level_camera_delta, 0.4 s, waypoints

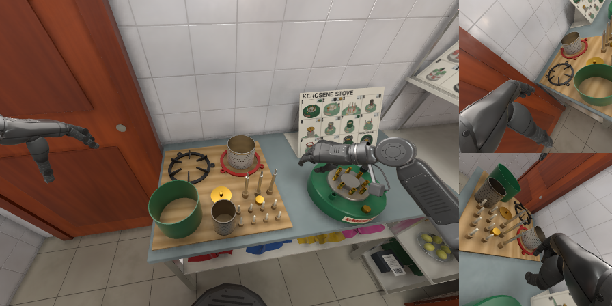R 271 456 389, -11 93 36, -92 -23 32, 24, tips 15 19 124, 15 74 126, 6 44 74, -10 40 66, -21 39 60. L -384 319 295, 0 100 1, -34 1 -94, 96, tips 15 12 123, 21 -106 124, 4 -106 125, -13 -107 122, -28 -104 102. Base. Head 5 45. Camera 632, 0 71 71, 100 0 0

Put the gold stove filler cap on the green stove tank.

R414491478513437491501t500500500i500500500m500500500r500500500l500500500 L500500500500500500500t500500500i500500500 B500500500
